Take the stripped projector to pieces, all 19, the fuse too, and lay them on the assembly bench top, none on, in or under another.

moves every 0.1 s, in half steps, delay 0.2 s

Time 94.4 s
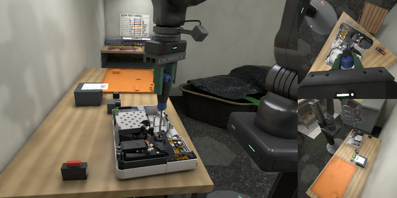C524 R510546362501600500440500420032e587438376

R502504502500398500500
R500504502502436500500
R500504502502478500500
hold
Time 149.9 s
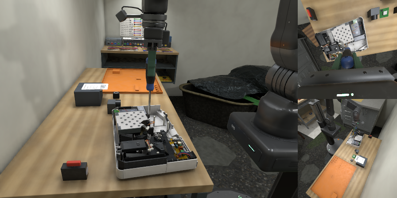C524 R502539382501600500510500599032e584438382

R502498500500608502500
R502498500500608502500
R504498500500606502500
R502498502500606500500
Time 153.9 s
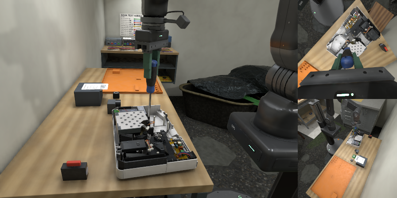C524 R502541381501600500459501409032e583439382

hold
R500504500498496500500
hold
hold
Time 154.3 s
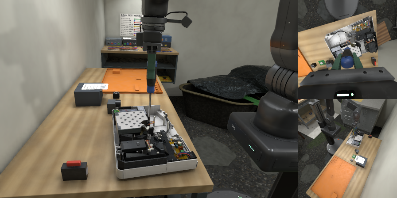C524 R502541381501600501496501400032e583439381

R502500500
R504494500
R502490500
R502486502500508500500
R502490502500546500500
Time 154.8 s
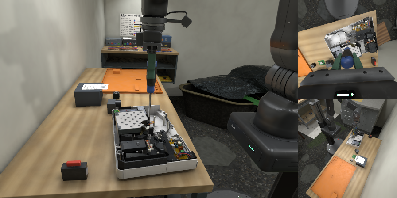C524 R502541381501600501496501400032e583439381

R502496500500586500500
R502498498500604500500
R502498498502606502500
R502498500502606502500
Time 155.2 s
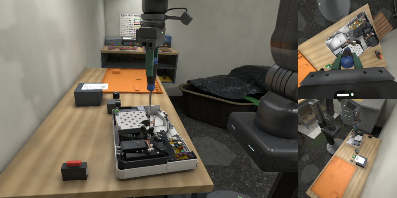C524 R502539381501600500463501407032e584438382

R502498500502608500500
R502498502500608500500
R500498502500608502500
R502498502502608502500
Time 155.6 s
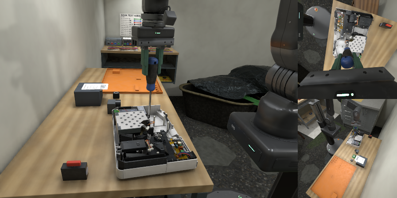C524 R502539381501600501407501463032e584438382

R502500500502608500500
R502500500500606500500
R500498500500606500500
R502498502500608502500
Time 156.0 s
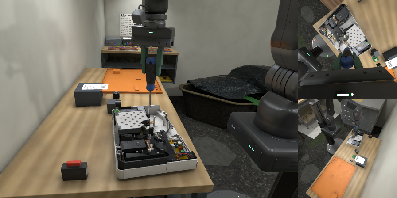C524 R502539381501600501410500543032e584438382

R502498502500608502500
R502498500500608500500
R502498500500608500500
R502498500502608500500
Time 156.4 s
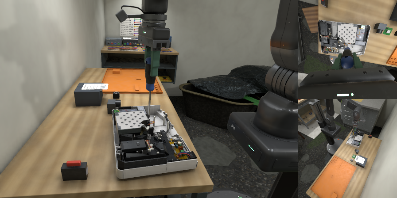C524 R502539381500600501469500595032e584438382

R502498500502608502500
R502498500500608502500
R504498502500608502500
R502498502500608500500
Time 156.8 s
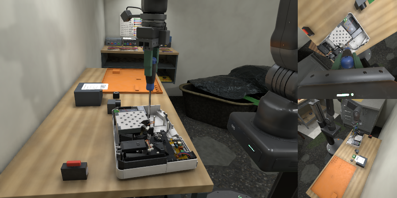C524 R502539381501600501549499587032e584438382

R502500500500606500500
R502500500500606502500
R502498500502600502500
R502498500500562500500
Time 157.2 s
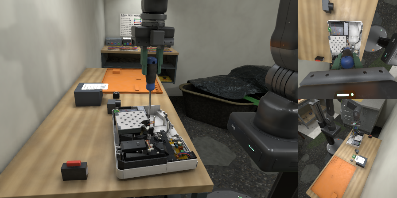C524 R502539381501600500594499533032e584438382

R502500500500522500500
hold
hold
hold
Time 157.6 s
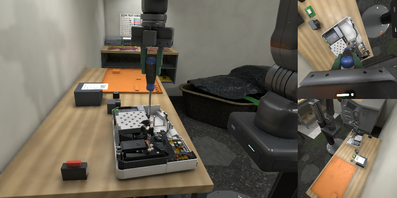C524 R502539381501600500597499476032e584438382

R502502502
R502504502
R502506502
R504508502
R504508502500494500500
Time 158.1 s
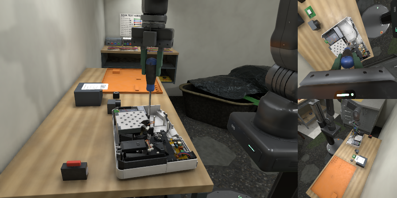C524 R502540381501600501597499476032e584438382

R502506500500456500500
R502506500500414498500
R500504500500396498500
R502504502500392498500
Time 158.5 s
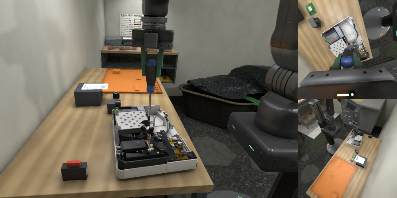C524 R502541381500600500599500490032e583439382

R502504500500390500500
R502504500500390500500
R500504500500392498500
R500504500500392498500
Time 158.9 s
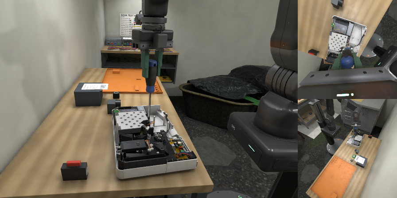C524 R502541381500600501576499565032e583439382

R502504500500392498500
R502504500500390500500
R502504500498390500500
R502504502498392500500
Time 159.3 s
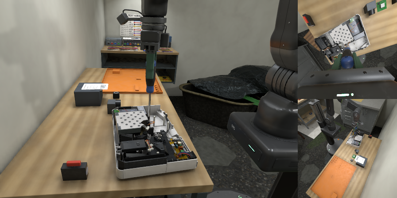C524 R502541381501600501505499600032e583439381

R502504500500392500500
R502506500500392500500
R502506500500390498500
R502506502500390498500
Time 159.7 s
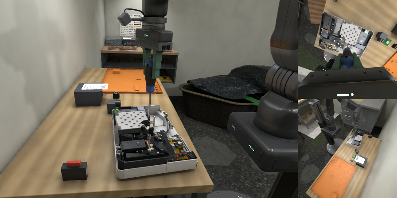C524 R502541381500600500430500572032e583439382

R502506502500392500500
R502506502500392500500
R502506502500392500500
R502506500500392500500
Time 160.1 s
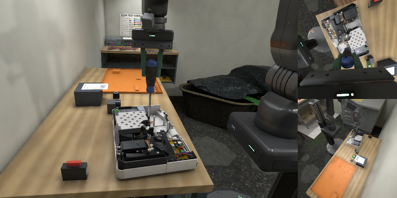C524 R502541381501600500400501498032e583439382

R502506500500390500500
R500506500500390498500
R500506502500392498500
R502504502500400500500
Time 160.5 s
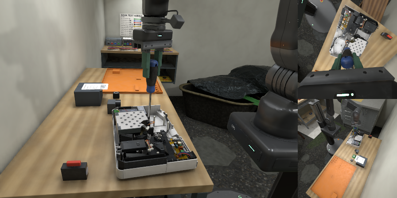C524 R502541381500600500433501425032e583439382

R502504502500436500500
R502506502500476500500
hold
hold
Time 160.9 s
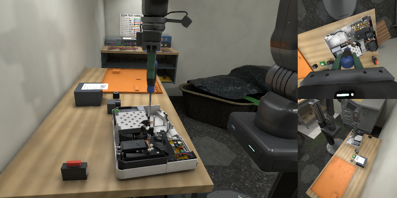C524 R502541381501600500495500400032e583439382

R502500500
R502494500
R502490500
R502486502500508500500
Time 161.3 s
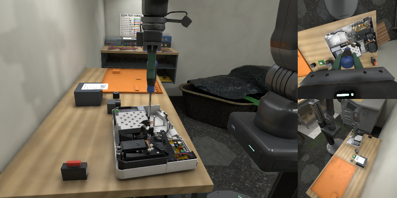C524 R502541381501600500497500400032e583439382

R502490502500546500500
R502496500500586502500
R502498500502604502500
R502498500502606500500
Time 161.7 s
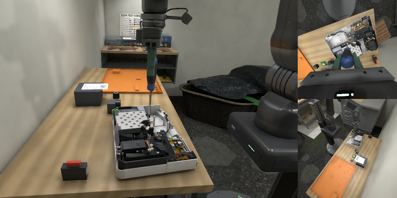C524 R502539382501600500482501402032e584438382

R502500500500606500500
R502500502500608502500
R502498502502608502500
R502498500502608500500
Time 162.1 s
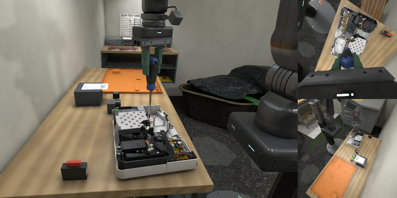C524 R502539381501600500417501445032e584438382

R502500498500608500500
R500500500500608500500
R502498500500606500500
R502498500500606502500
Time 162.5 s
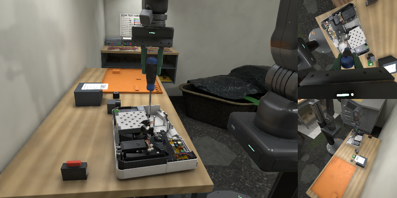C524 R502539381501600501403501523032e584438382

R502498500502608502500
R502498500502608500500
R502498500500608500500
R502498500500608502500
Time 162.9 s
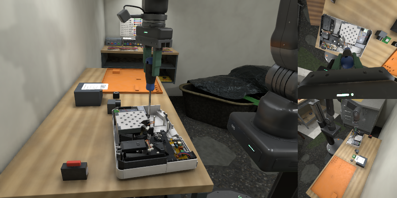C524 R502539381501600501451500587032e584438382

R502498500500608502500
R502500500500608500500
R500500502500608500500
R500500502500608502500
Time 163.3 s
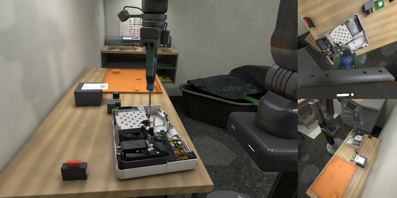C524 R502539381501600501530499595032e584438382

R502498502502608502500
R502496502502606500500
R502498500500606500500
R502498500500600502500
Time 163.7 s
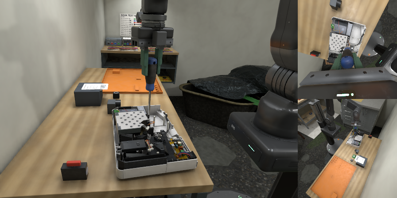C524 R502539381501600501590499543032e584438382

R502498500500562502500
R502498500500522500500
R502498500500504500500
hold
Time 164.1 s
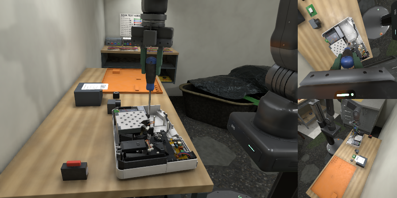C524 R502539381501600501598499478032e584438382

R502500500
R504504502
R504508502
R502508502
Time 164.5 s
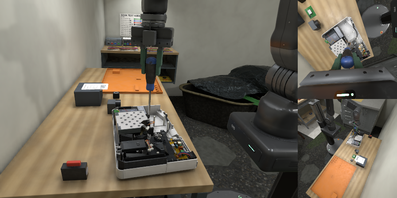C524 R502539381501600501597499476032e584438382

R502508500500494500500
R502506500500458500500
R502506500500420500500
R502504500500404500500
